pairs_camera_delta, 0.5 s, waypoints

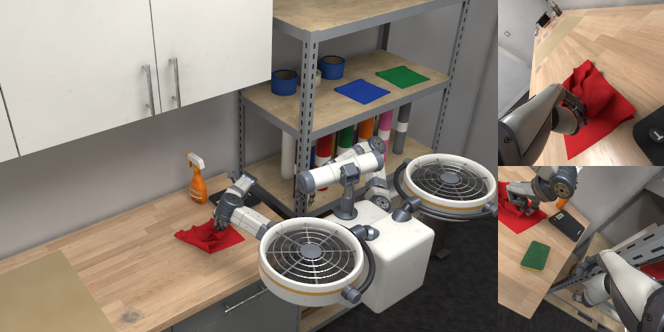R 219 133 2093, 0 83 56, -62 -43 65, 32, tips 15 24 125, 23 70 126, 6 70 125, -10 40 66, -22 39 60. L -103 243 2145, 1 83 55, 87 -28 41, 0, tips 15 -38 124, 24 -51 125, 6 -53 124, -10 -41 58, -21 -41 53. Camera 2326, 0 -83 -55

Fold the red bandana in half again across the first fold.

R: position x=-1 y=+0 z=+0 rotation rx=-0.1 ry=-0.1 rz=+0.2 thumb thumb_x=+0 thumb_y=-1 thumb_z=-1 middle middle_x=+0 middle_y=+0 middle_z=+0 ring ring_x=+0 ring_y=+0 ring_z=+0 little little_x=+1 little_y=+0 little_z=-1 | L: position x=+20 y=-7 z=+15 rotation rx=+0.5 ry=-0.2 rz=+0.3 grip=+33 thumb thumb_x=+0 thumb_y=+15 thumb_z=+1 index index_x=-1 index_y=-19 index_z=+0 middle middle_x=+0 middle_y=-18 middle_z=+1 ring ring_x=+0 ring_y=+1 ring_z=+6 little little_x=+0 little_y=+2 little_z=+7
